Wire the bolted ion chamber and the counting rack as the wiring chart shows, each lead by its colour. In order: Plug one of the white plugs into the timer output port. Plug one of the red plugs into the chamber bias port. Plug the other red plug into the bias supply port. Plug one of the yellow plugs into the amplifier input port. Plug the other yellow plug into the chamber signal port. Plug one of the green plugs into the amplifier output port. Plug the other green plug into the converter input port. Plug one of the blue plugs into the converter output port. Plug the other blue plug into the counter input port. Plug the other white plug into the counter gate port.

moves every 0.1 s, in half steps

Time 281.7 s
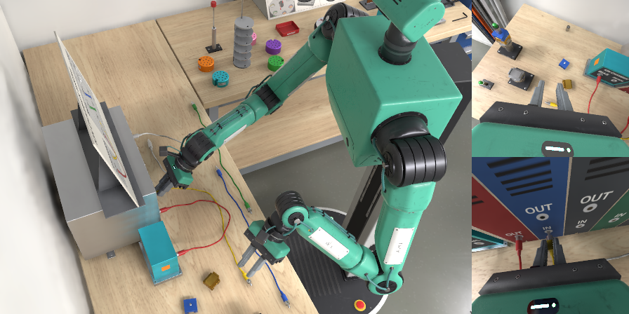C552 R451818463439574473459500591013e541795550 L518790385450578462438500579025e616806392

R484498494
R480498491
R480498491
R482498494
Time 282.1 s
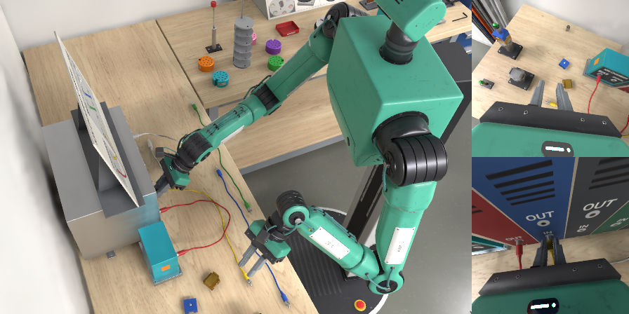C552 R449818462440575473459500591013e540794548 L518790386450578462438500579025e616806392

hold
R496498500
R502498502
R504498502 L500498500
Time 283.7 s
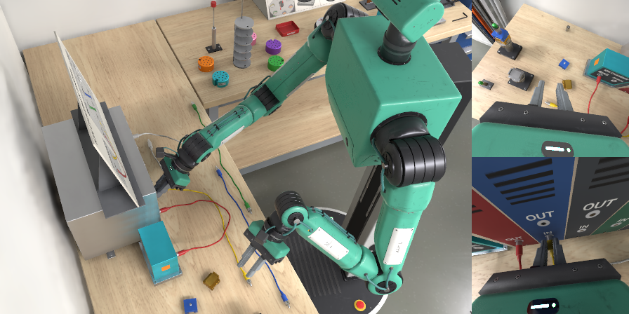C552 R449818462439574473459500591013e540795548 L518790385451578462438500579025e616806392

R506496502
R514488506
R520476515500498500500
R529458529500490500500
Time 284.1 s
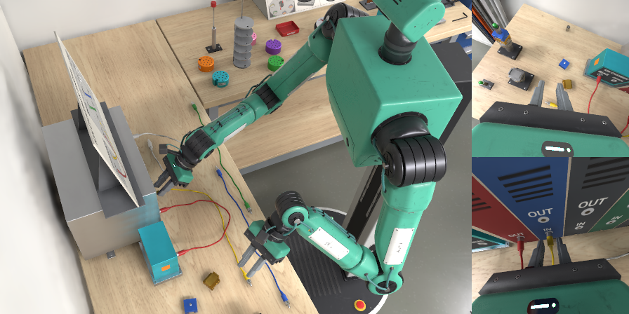C552 R452815464439574472458500591026e541795550 L518790385451578462438500579025e616806392

R539442541502480498500e492484566
R537438555504472498500
R526440563506466498500
R516446570506462498500
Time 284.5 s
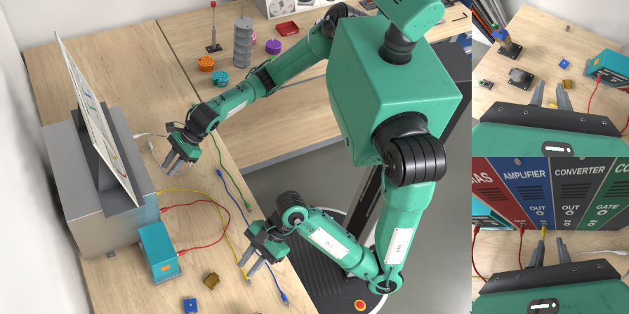C552 R459802476447576463440497580026e539790566 L518790385450578462438500579025e616806392

R506450576504462498500
R496456582504462498500
R490464584504462498500
R482474582504464498500
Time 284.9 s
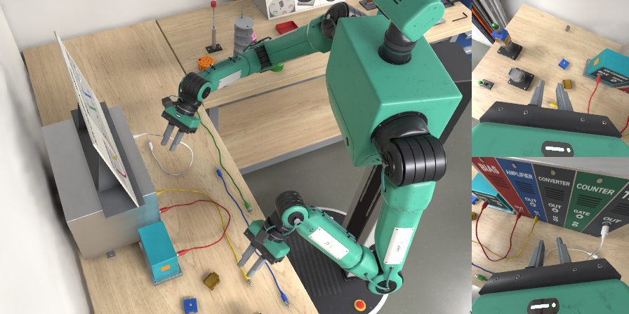C552 R457795493460578452420496560026e537779586 L518790385450578462438500579025e616806392

R474482581506464498500
R466492581506464496500
R460502581504464498500
R458514575504464498500
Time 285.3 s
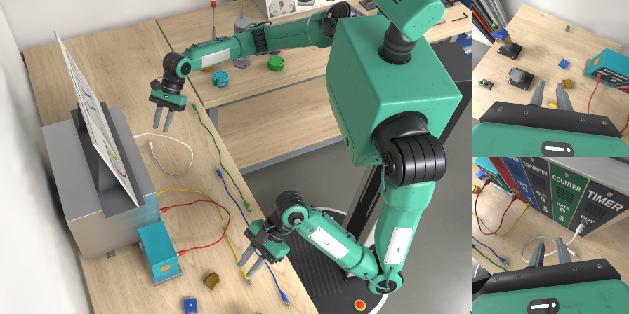C552 R450794510476581446407496537026e535769597 L518790386450578462438500579025e616806392

R456526571506464498500
R456540559506464498500
R457556551506464498500
R463568537506464500500
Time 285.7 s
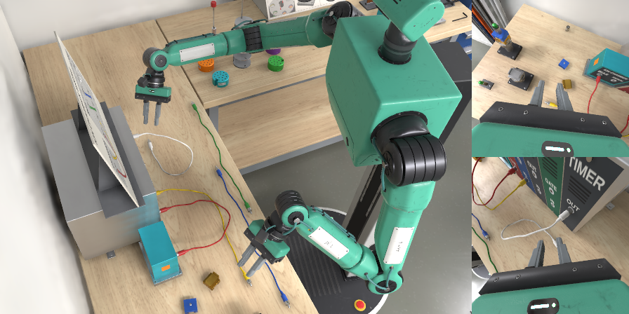C552 R440804523492583445401498511026e529765595 L518790386451578462438500579025e616806392

R471576527506464500500
R484578512506464500500
R494574502506466500500
R500554498506470500500
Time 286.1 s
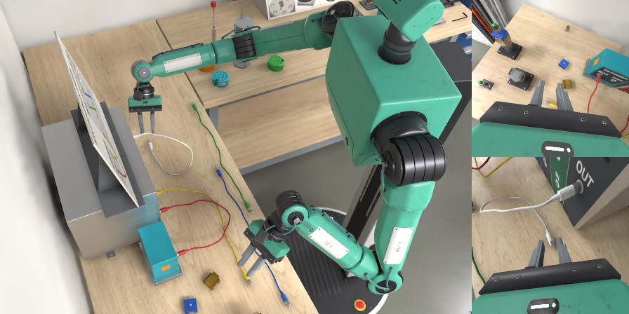C552 R437821525508585447401499484026e522766585 L518790386451578462438500579025e616806392

R504532498506476500500
R504512498504486500500
hold
hold
hold
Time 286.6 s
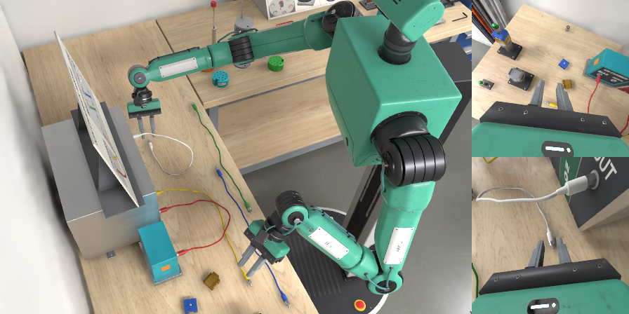C552 R437823525512586450403500476026e519765580 L518790386451578462438500579025e616806392

R502498500
hold
R500498498
hold
R502498498
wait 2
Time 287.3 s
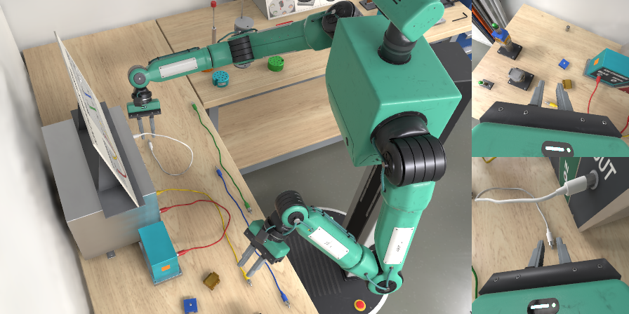C552 R437824525512586450403500476026e519765580 L518790386451578462438500579025e616806392

R504504494
R506512488
R506522486
R504530490
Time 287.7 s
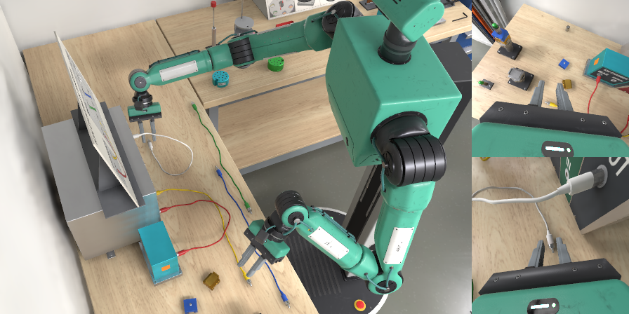C552 R438827523512586450403500476026e519767579 L518790386451578462438500579025e616806392

R504528492
R504518496
hold
hold
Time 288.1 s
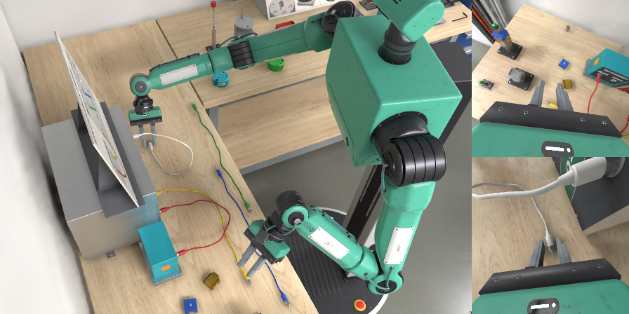C552 R438831522512586450403500476025e519768577 L518790385450578462438500579025e616806392

R502502500500500500475
hold
hold
R500502500
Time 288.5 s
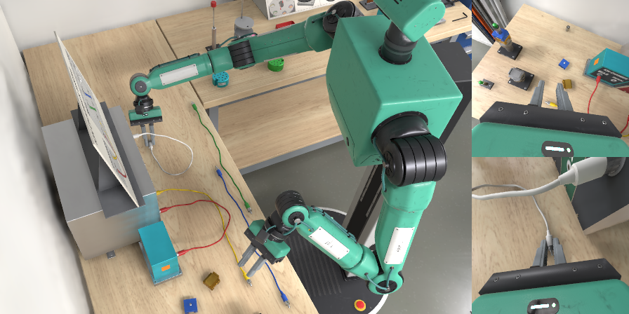C552 R438831522513586450403500476013e519768577 L518790386450578462438500579025e616806392

hold
hold
R500500514
R497498532
R496496558
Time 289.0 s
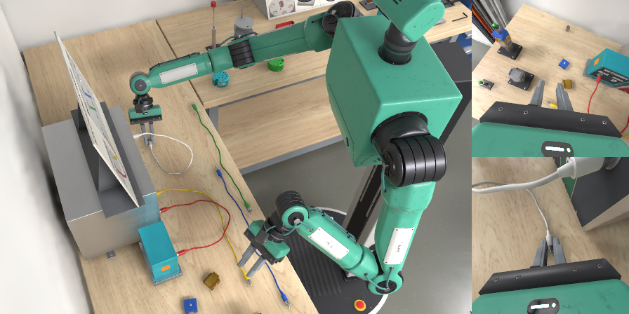C552 R437830525512586450403500476013e519767578 L518790385451578462438500579025e616806392

R496492578502500500500
R496492588
R494492592
R492496590
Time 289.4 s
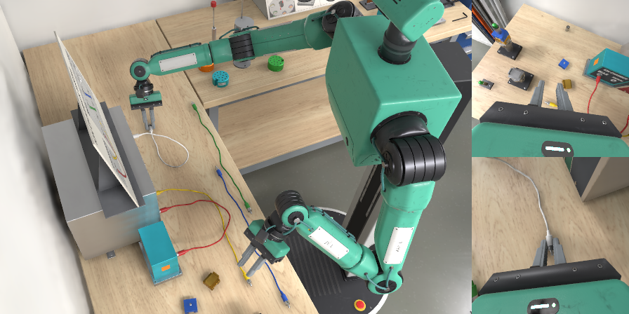C552 R436830543513586450403500476013e520764583 L518790386450578462438500579025e616806392

R490498588502500502500
R488502582
R488504570
R489504550502500500500
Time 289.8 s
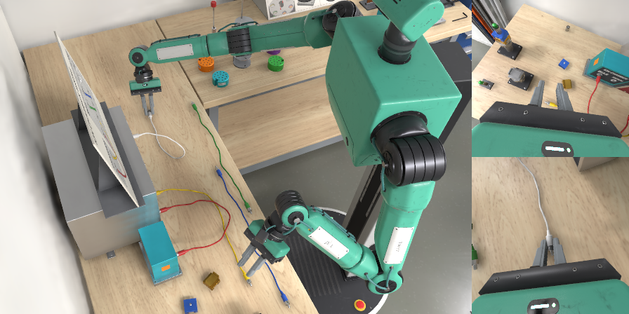C552 R433830561512586450403500476013e517760584 L518790386451578462438500579025e616806392

R491502530502500500512
R496504516
hold
hold
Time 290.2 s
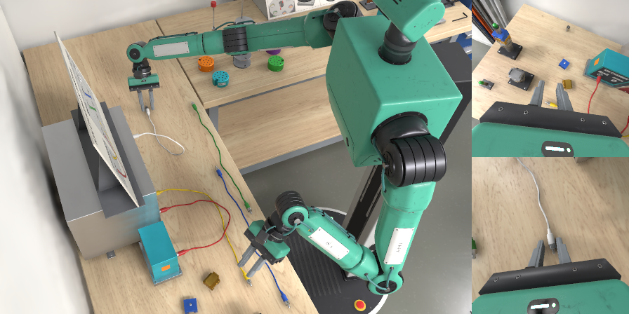C552 R432830565513586450403500476025e514757581 L518790385451578462438500579025e616806392

hold
hold
R506486500
R508464496500498500500
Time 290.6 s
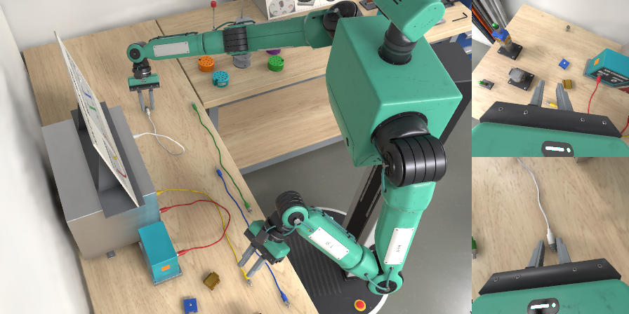C552 R432830565513586451403500476025e515758582 L518790385451578462438500579025e616806392

R515434478e523494543
R525414459498496500500e529494549
R538418439498496500500e531502543
R544430423496496498500e527508531
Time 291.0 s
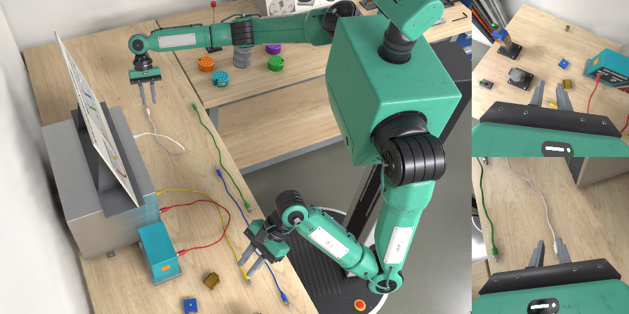C552 R436815558513586451404500474025e521757593 L518790386450578462438500579025e616806392

R550444411496496498500
R552454407496496498500
R555464403496496498500
R555472403496496498500
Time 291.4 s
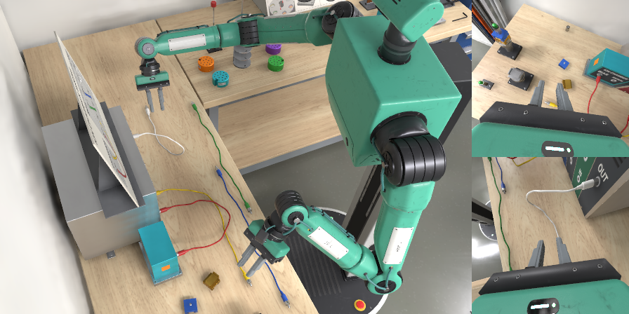C552 R446805539515585449404500471025e526760596 L518790386451578462438500579025e615806392

R555478401496496498500
R557482401496496498500
R557484401496496498500
R555488401496496498500
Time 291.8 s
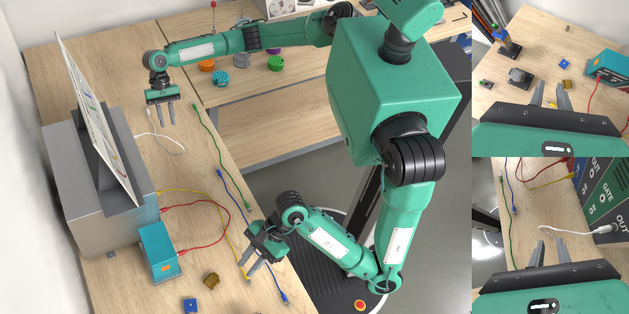C552 R457802518517584448405500469025e528765594 L518790386451578462438500579025e615806392

R555492401496496498500
R555494403496496498500
R557496401496496498500
R555496403
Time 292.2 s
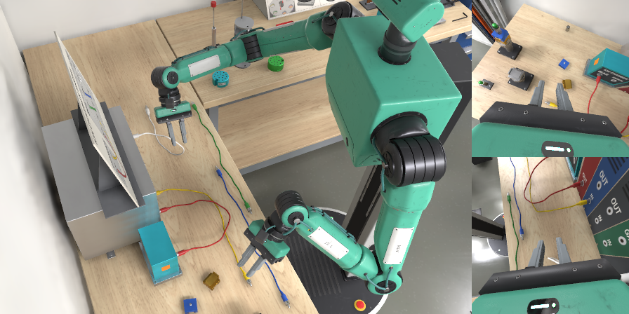C552 R469801497520582447406501466025e527770587 L518790386451578462438500579025e615806392

R555500403496498500500
R555502403496496500500
R555502403496496498500
R555502403496496498500
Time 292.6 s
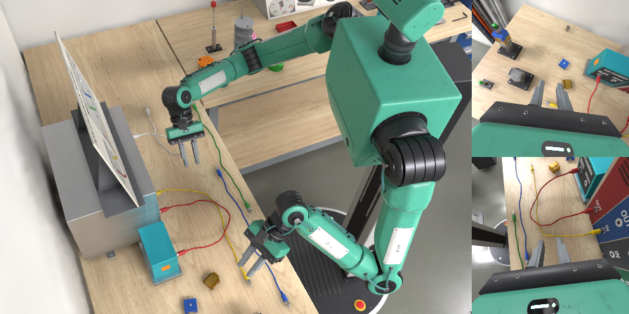C552 R480801476522581445407501464025e526776577 L518790385451578462438500579025e615806392

R555506403
R555508403496498500500
R555508403496496500500
R555510405498496498500
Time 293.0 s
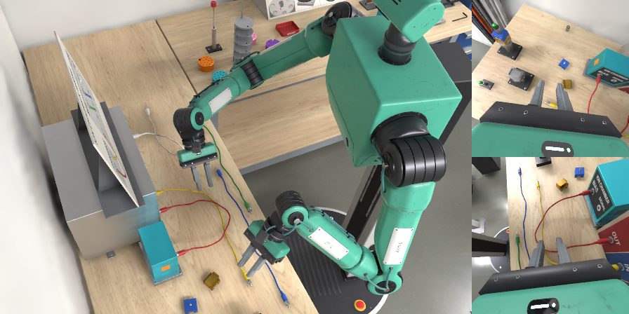C552 R491803455523579444408500462025e525781564 L518790385451578462438500579025e615806392

R553512405498496498500
R553514405
R555516405496498500500
R555518405496498500500
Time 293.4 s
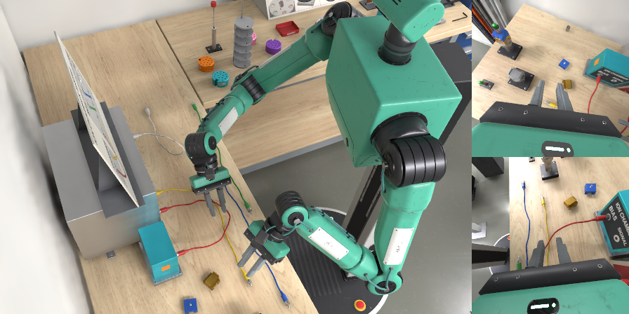C552 R502807435526578443409501459025e526785548 L518790385451578462438500579025e615806392

R554522407496496500500
R552524407496496500500
R550530409496498498500
R548534413496498498500
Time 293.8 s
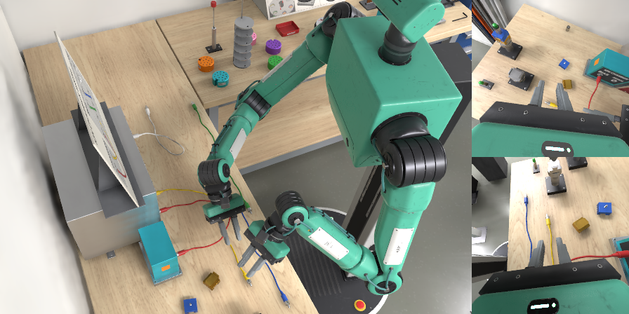C552 R513813414528577442410501457025e529788532 L518790385451578462438500579025e615806392

R544542423
R536546437498498500500
R525540461498496500500
R512528482
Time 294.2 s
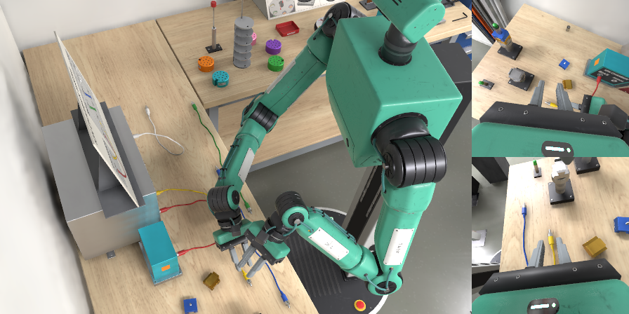C552 R520822400530576442411501455025e534789520 L518790385451578462438500579025e615806392

R504514498498500500500
R502504502
hold
hold
hold
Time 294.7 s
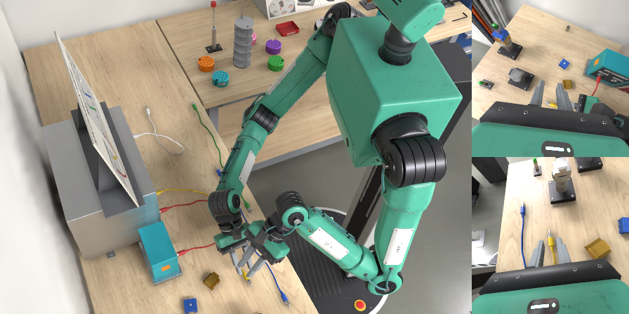C552 R521824400530575441411500455025e535790520 L518790385450578462438500579025e615806392

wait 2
R500496504
hold
R502498504
hold
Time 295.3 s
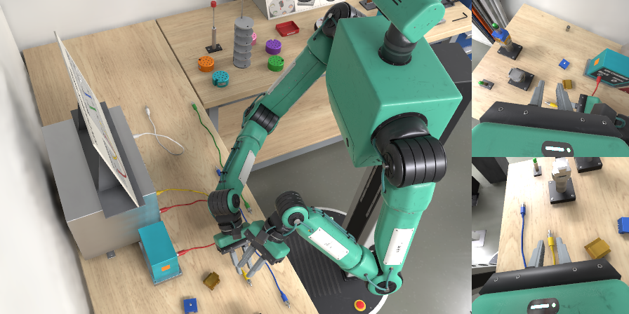C552 R521824400530575441411500455025e534790520 L518790385451578462438500579025e615806392

hold
R504504496
R506510490
R508522490500498502500
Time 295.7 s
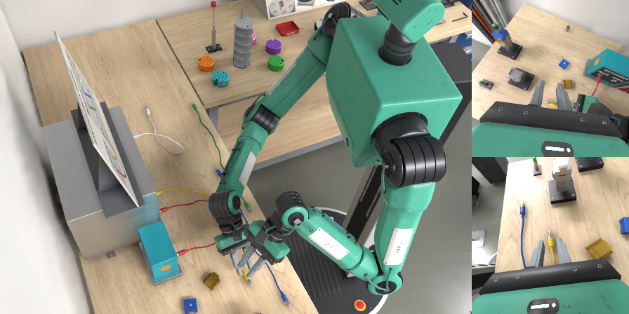C552 R521825399530575441411501455025e535790519 L518790385451578462438500579025e615806392

R508530492
R506528496498498500500
R502516500
R500506502
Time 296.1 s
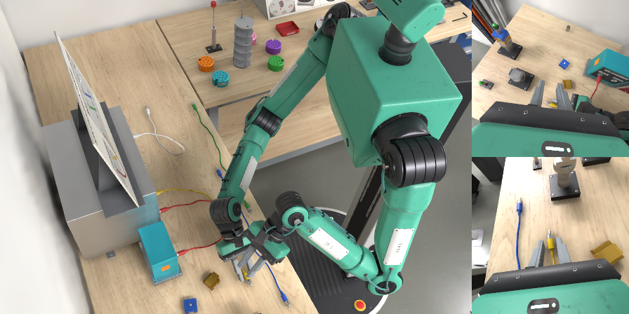C552 R522831397531575441412500453025e537790517 L518790385451578462438500579025e615806392

hold
hold
R500504502502500500475
hold
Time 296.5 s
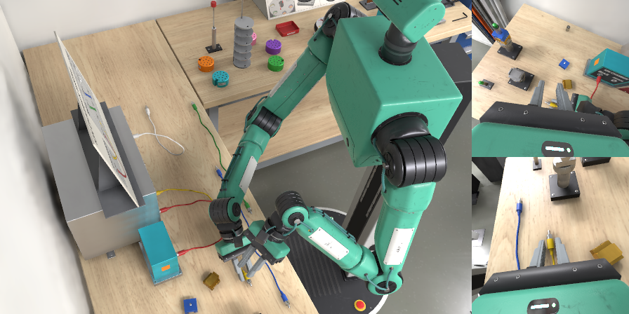C552 R522831397531575442412500453014e537790517 L518790385451578462438500579025e615806392

hold
hold
hold
hold
R502494504500510500500
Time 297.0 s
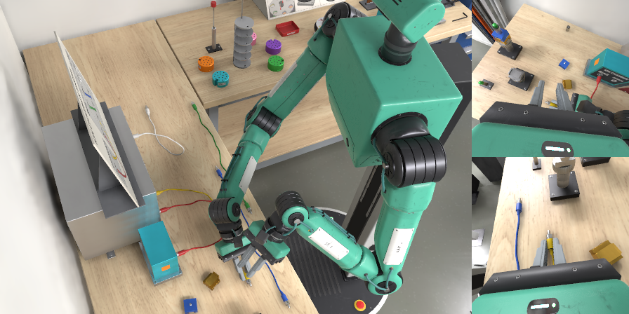C552 R522831397531575441411500454013e536790517 L518790385451578462438500579025e615806392

R500480504500522500500
R498460508500532500500
R496446516500536500500
R491444526500538500500
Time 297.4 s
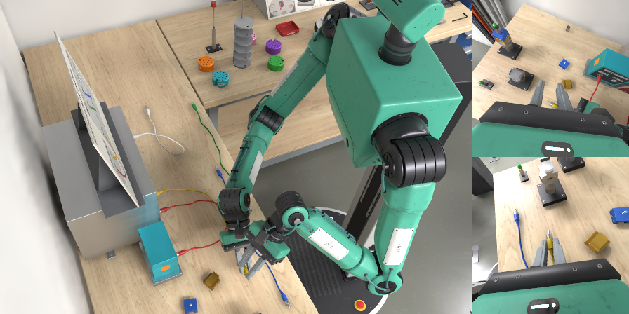C552 R521822399516575436403500476013e539793522 L518790385450578462438500579025e615806392

R487448534500538500500
R483456542500538500500
R477462547500540500500
R473470551500540500500
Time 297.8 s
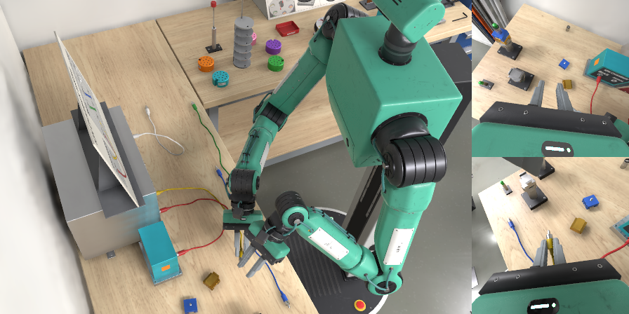C552 R516813408496575434400500505013e543797530 L518790385450578462438500579025e615806392

R465478551500540500500
R461486551500538500500
R455492549500538502500
R449498545500540502500
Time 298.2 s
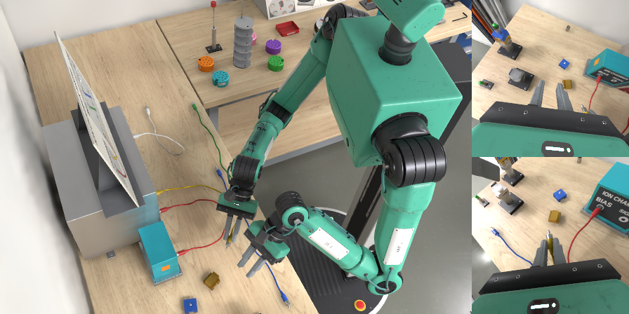C552 R507811418477575437406499533013e549800535 L518790385451578462438500579025e615806392

R445504541500540500500
R443506537500540500500
R443508531500538500500
R439512526500538502500
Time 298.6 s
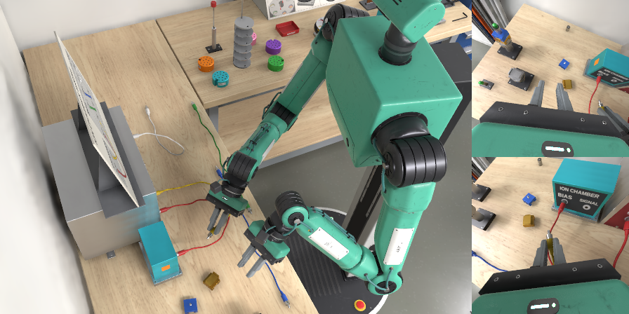C552 R494813426461575446419500559013e553802535 L518790385451578462438500579025e615806392

R437514520500540500500
R438514514500540500500
R440516508500540500500
R444516503500540502500
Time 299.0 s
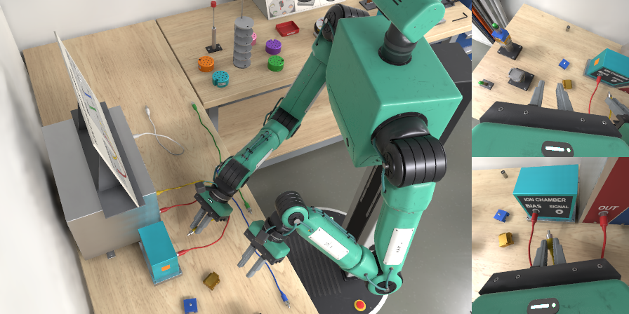C552 R481816428447575460440500580013e556802528 L518790385451578462438500579025e615806392

R450512499500538502500
R464508497500534500500
R478504499500528500500
R492500500
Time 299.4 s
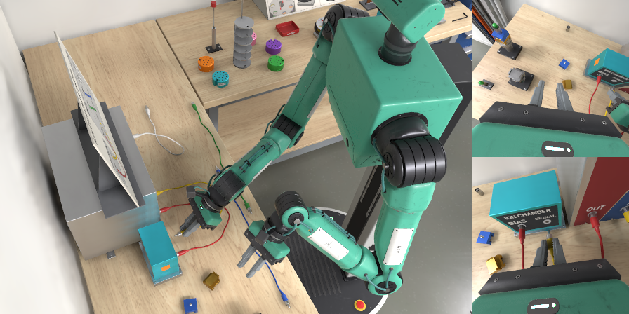C552 R474818427439574473459500591013e557801518 L518790385451578462438500579025e615806392

hold
R502498502
hold
hold
hold
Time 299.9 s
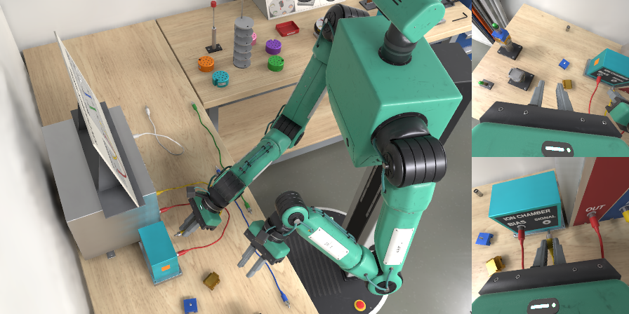C552 R474818427439574473459500591012e557801518 L518790385451578462438500579025e615806392

R494498498500502500500
R488496494
R484496492
R486498494
